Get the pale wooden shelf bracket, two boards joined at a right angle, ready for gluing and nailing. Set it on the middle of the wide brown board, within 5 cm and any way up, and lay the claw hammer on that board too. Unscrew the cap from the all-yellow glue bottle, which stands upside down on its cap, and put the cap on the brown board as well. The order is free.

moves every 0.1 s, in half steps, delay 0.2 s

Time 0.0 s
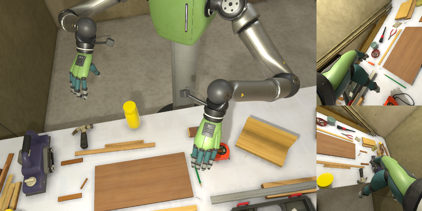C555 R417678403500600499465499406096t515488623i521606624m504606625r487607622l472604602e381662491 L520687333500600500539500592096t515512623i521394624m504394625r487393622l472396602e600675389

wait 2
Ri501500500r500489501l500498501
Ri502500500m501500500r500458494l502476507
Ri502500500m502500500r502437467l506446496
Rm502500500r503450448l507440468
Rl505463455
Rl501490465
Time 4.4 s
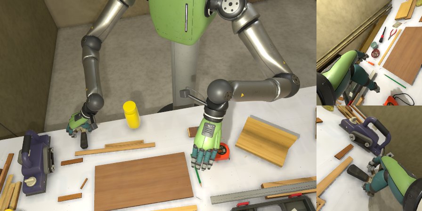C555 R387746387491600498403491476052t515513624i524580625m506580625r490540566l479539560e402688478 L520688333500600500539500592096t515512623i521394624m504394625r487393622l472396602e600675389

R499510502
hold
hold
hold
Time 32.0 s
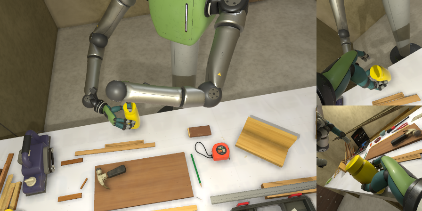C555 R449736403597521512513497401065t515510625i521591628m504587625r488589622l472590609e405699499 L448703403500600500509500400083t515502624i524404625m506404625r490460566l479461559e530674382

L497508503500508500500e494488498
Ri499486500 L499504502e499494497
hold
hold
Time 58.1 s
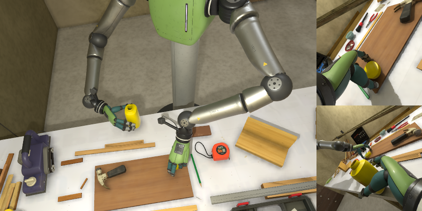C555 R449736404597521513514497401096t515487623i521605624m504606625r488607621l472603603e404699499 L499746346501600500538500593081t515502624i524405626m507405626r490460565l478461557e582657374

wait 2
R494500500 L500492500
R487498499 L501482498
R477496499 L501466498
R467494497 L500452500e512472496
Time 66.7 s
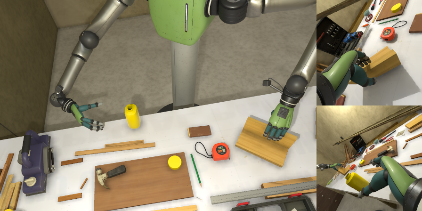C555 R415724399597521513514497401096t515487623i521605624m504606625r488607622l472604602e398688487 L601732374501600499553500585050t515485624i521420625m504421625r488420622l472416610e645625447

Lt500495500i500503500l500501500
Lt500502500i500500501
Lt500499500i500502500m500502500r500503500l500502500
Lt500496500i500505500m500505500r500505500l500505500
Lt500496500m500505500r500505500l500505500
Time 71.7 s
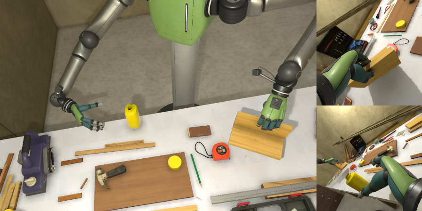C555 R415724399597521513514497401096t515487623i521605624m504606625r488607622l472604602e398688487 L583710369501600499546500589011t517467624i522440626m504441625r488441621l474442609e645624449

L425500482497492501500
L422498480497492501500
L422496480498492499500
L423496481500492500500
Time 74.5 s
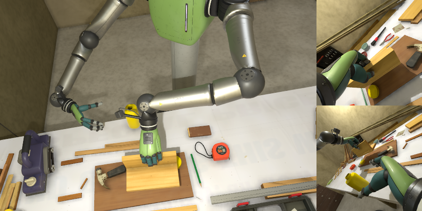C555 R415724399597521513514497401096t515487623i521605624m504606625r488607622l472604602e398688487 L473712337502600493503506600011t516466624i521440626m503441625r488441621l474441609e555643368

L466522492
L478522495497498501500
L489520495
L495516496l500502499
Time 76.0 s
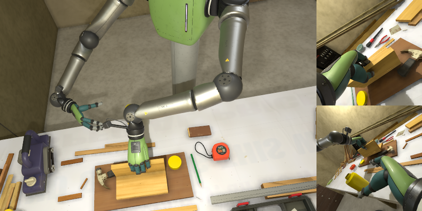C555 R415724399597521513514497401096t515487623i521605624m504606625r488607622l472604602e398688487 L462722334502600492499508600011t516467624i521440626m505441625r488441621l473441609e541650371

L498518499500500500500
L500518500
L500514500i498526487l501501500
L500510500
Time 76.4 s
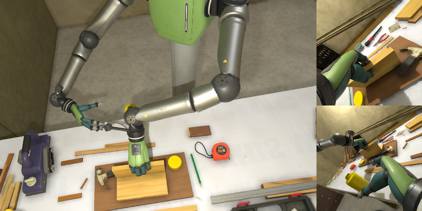C555 R415724399597521513514497401096t515487623i521605624m504606625r488607622l472604602e398688487 L462727334502600493499507600011t516467624i521440626m505441625r488441621l473441609e539652371

L501506498
L501504498
hold
hold
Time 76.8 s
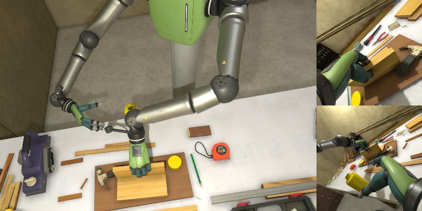C555 R415724399597521513514497401096t515487623i521605624m504606625r488607622l472604602e398688487 L462729334502600493499507600011t516467624i522441626m505441625r488441621l474441609e539653372

L503504499t499480493i498513495m500507497r500501500l500501500
Lt500501500i500501500m500501500r500501500l500501500
Li500499500m500499500r500499500l500499500
Lt500501500i501498500m500498500r500498500l500498500
L500504500t500500499i500498500m500497500r500497500l500497500
L500502500t500501500i500497500m500497500r500497500l500496500
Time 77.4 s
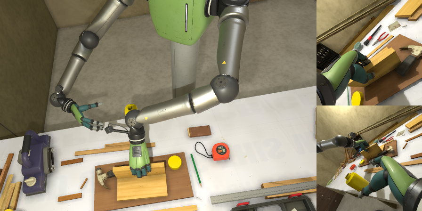C555 R415724399597521513514497401096t515487623i521605624m504606625r488607622l472604602e398688487 L462730334502600493499507600016t516470624i522439626m505440626r488440621l474440609e539653372

Lt499507500i500492500m500492500r500491500l500492500
Lt499513500i499488500m500488500r500486500l499487500
Lt499515500i499485500m499484500r500486501l499484500
Lt500510500r500489500
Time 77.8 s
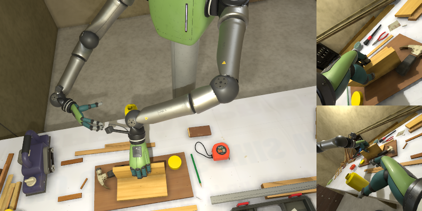C555 R415724399597521513514497401096t515487623i521605624m504606625r488607622l472604602e398688487 L463730334502600492499508600026t515474624i522433626m505433626r488433621l474433609e539654372

Ll500492500
hold
hold
hold
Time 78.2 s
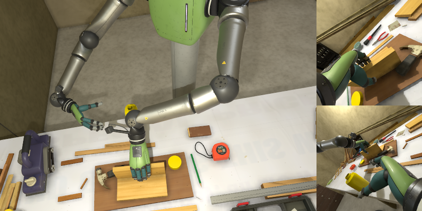C555 R415724399597521513514497401096t515487623i521605624m504606625r488607622l472604602e398688487 L463730334502600492499508600052t515487624i521420626m504419626r488419621l473417609e539654372

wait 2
L499492502t500505500i500495499m500495499r499495500l500495500
L499484502t500510500i500489499m500490499r499490500l500494500
L499468502t500515500i500485500m500485500r500486500l500491498
L499456502t500517500i500483500m500484500r500485500l500488495
L499444497t500516499i500485499m500484500r500487500l500488495e506466492
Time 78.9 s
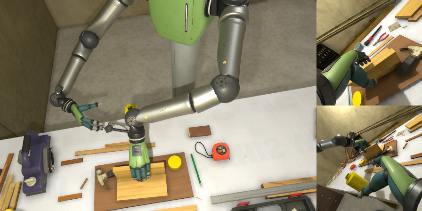C555 R415724399597521513514497401096t515487623i521605624m504606625r488607622l472604602e398688487 L462726334502600492499508600072t515496625i521409625m504409625r487409621l473410609e540652371

L500436496e508460492
L511438500503502499500r500494500l499494497e521464491
L526442506503504499500e535468489
L540454508502506501500l499498499e552472489
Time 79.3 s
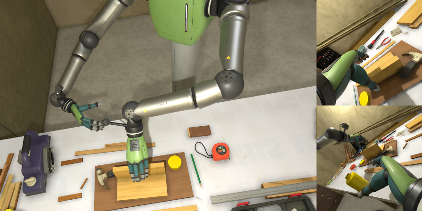C555 R415724399597521513514497401096t515487623i521605624m504606625r488607622l472604602e398688487 L463715334502600492499508600096t515511623i521394624m504394625r487396621l473398604e541646370

L550464510502508501500
L563470511503510499500
L567472511504512500500
L567474511504512500500
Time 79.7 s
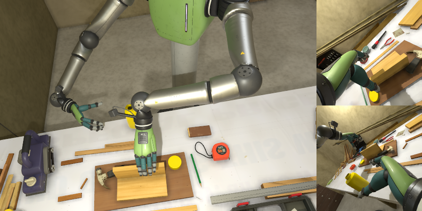C555 R415724399597521513514497401096t515487623i521605624m504606625r488607622l472604602e398688487 L474704336502600494506506600096t515512623i521394624m504394625r487393621l472396602e557639368

L569472512503512499500
L566472513503512499500e580478512
L567474511504510500500e578478515
L568476509504510502500
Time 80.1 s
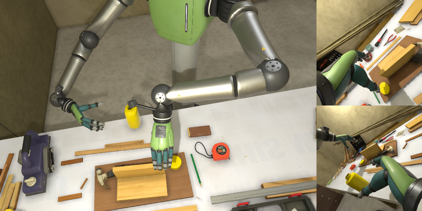C555 R415724399597521513514497401096t515487623i521605624m504606625r488607622l472604602e398688487 L487699338502600495514504599096t515512623i521394624m504394625r487393621l472396602e570636368

L569476507504512502500
L565474510504512500500
L564476514503510499500
L557480513503508499500
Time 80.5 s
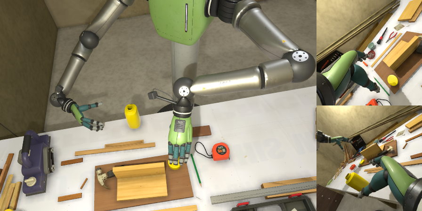C555 R415724399597521513514497401096t515487623i521605624m504606625r488607622l472604602e398688487 L502693340500600498522502597096t515512623i521394624m504394625r487393621l472396602e588633373

L548484509503508499500
L534488506502506501500
L520494504
L508498501
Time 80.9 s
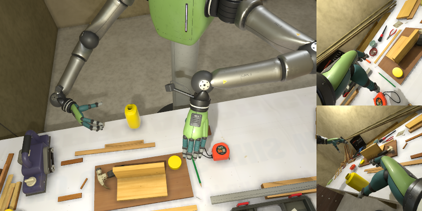C555 R415724399597521513514497401096t515487623i521605624m504606625r488607622l472604602e398688487 L514689343500600499529500596096t515512623i521394624m504394625r487393621l472396602e604632381

hold
hold
hold
hold
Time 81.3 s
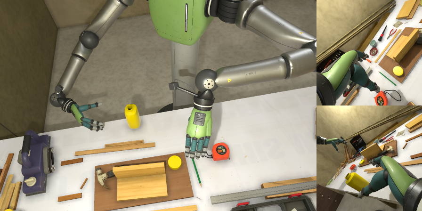C555 R415724399597521513514497401096t515487623i521605624m504606625r488607622l472604602e398688487 L515688343500600500529500596096t515512623i521394624m504394625r487393621l472396602e606632382

hold
hold
hold
hold
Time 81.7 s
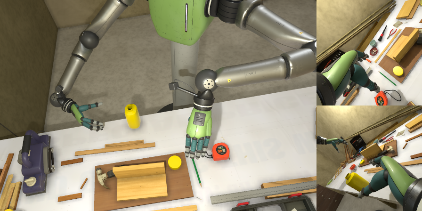C555 R415724399597521513514497401096t515487623i521605624m504606625r488607622l472604602e398688487 L515688343500600500529500596096t515512623i521394624m504394625r487393621l472396602e605632382

hold
hold
hold
hold
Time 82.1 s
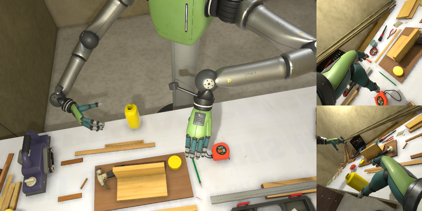C555 R415724399597521513514497401096t515487623i521605624m504606625r488607622l472604602e398688487 L515688343500600500529500596096t515512623i521394624m504394625r487393621l472396602e605632382

done
